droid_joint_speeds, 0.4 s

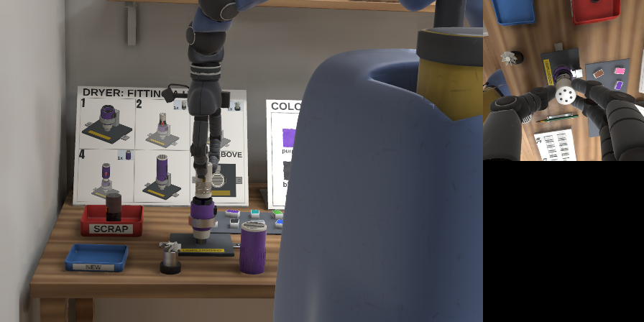R joints 136 2 -124 106 -49 35 -141, 667 129 177, 3 -2 -100, 89 -46 4, 21, tips 0 -22 176, 15 21 177, -15 22 178. Torso joints 529. Camera -844 617 584, 91 -34 -24, -34 -94 4

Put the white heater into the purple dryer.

[-0.06, -0.01, -0.02, 0.02, 0.02, -0.07, 0.00, 0.96, 0.000, 0.000, 0.000, 0.000, 0.000, 0.000, 0.000, 0.000, 0.000, 0.000]
